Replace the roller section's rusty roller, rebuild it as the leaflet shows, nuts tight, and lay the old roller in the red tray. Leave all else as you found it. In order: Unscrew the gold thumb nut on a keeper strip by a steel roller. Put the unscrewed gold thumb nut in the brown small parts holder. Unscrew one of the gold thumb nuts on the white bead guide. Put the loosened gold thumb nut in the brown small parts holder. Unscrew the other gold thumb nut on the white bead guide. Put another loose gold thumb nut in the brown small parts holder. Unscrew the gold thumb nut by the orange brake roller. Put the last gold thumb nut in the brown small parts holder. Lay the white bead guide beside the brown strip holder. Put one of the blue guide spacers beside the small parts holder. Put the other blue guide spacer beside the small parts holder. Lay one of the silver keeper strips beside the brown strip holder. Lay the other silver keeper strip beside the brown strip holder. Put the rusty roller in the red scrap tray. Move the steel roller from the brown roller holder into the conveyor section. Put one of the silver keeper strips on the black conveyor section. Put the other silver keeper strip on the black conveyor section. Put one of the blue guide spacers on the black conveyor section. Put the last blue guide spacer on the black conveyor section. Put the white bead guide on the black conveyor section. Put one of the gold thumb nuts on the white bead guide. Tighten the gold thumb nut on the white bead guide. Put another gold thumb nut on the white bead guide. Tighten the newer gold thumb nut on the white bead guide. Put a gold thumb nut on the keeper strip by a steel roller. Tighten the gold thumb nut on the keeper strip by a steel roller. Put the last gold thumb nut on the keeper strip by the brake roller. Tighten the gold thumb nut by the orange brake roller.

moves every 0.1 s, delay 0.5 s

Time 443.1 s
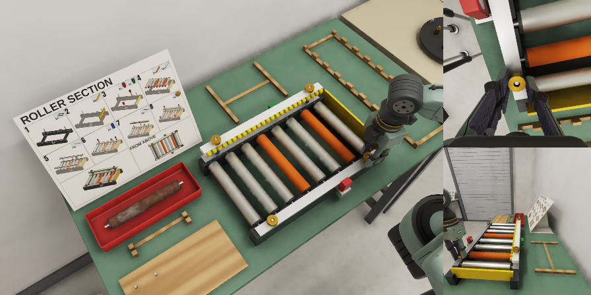C557 R594719387500600500472500596026e677663352

R499500500501549500500e500502501
R499500501500550501500e500498498
R499500501500551500500e500499500
R499500501501550500500e500498499
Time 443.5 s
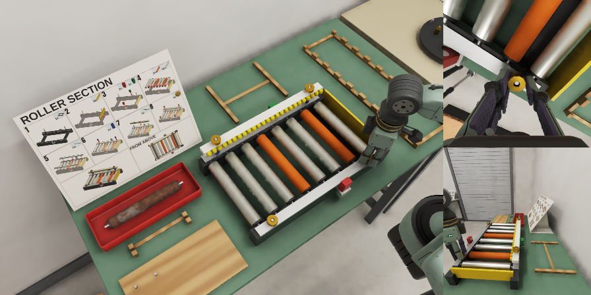C557 R594719387501600500546500589026e677663352

R499500501501549500500e500499499
R499500501501550500500e500500500
R500500501501551500500e500501500
R500500501501549500500e501501501
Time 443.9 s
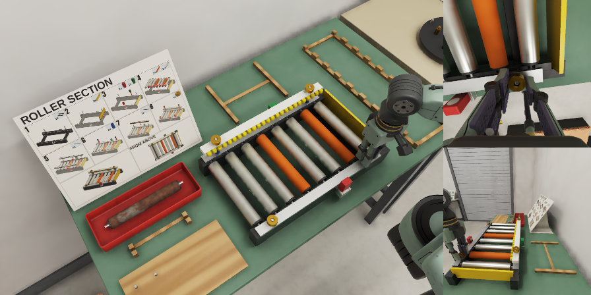C557 R594719386500600500594500533026e677663352

R500500501501550500500e501502501
R500500501501550500500e499496498
R500500501501549500500
R500500501501541500500e499493496
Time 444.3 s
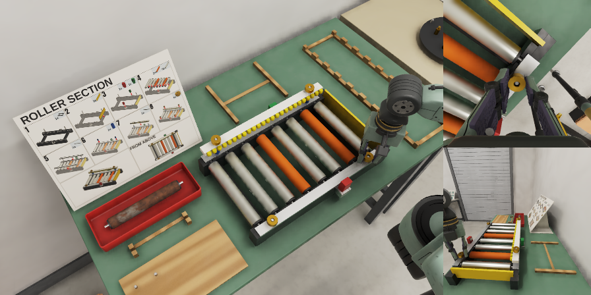C557 R594719386500600500591500458026e677663352

R500500501500530500500e500502501
R500500501500516500500
R501500501501505500500
hold
